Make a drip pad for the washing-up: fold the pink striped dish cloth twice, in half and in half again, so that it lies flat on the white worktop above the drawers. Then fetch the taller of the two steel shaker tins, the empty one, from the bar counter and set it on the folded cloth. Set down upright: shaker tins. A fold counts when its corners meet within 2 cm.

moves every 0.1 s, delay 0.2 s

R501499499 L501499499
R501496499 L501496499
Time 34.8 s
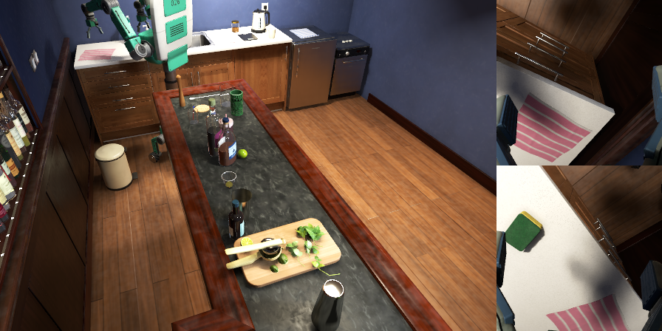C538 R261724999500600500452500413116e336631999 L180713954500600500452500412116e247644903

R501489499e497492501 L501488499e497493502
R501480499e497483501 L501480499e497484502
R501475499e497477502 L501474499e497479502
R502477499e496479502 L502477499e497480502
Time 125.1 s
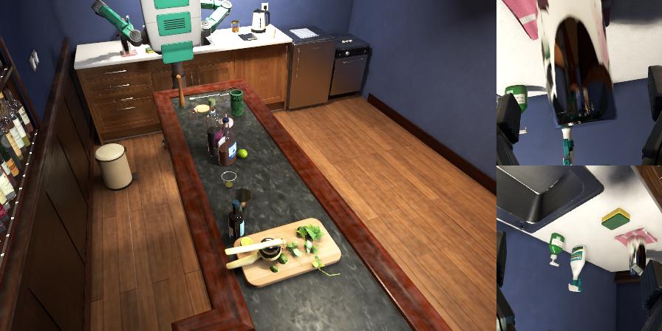C538 R340711999451580535442500419116e447684999 L205743999474577559409500459111e207654946

L517476463
L515482467
L512486473
L509490480
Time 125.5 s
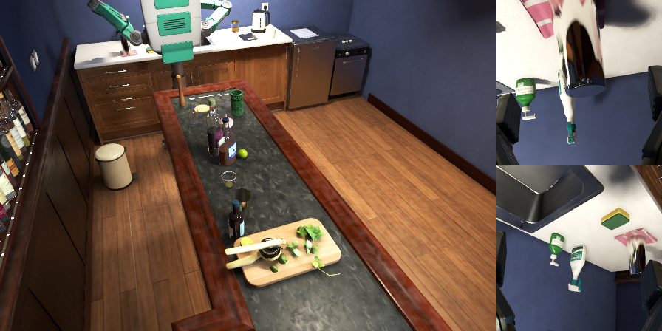C538 R340711999451580535442500419116e447684999 L212734999474576559409500460111e208647931

L505494490
hold
hold
hold
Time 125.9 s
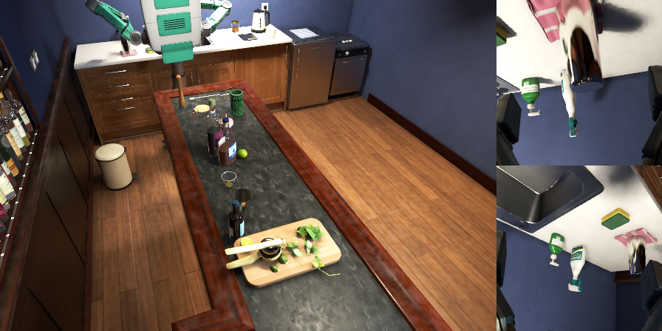C538 R340711999451580535442500419116e447684999 L214731999474577559409500459111e208646926

hold
hold
hold
hold
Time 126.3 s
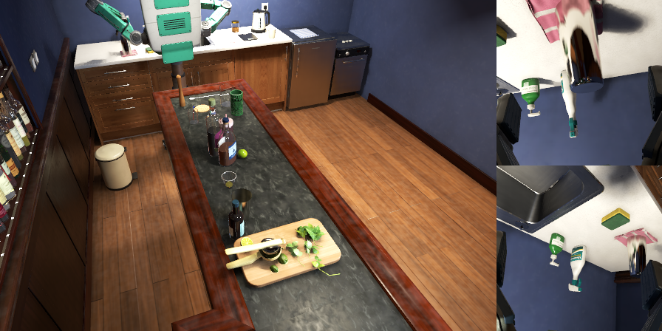C538 R340711999451580535442500419116e447684999 L214731999474577558409500459111e208646926

hold
hold
hold
hold
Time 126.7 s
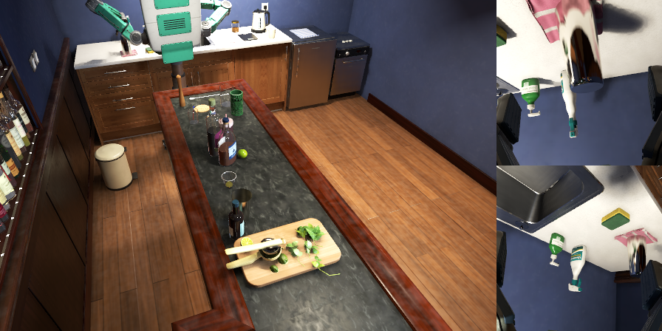C538 R340711999451580535442500419116e447684999 L214731999474577558409500459111e208646926

hold
hold
hold
hold
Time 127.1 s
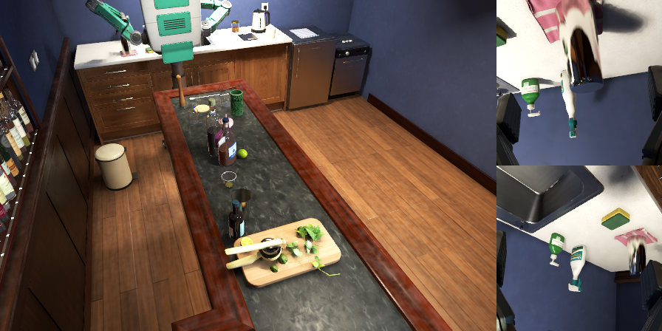C538 R340711999451580535442500419116e447684999 L214731999474577558409500459111e208646926

done
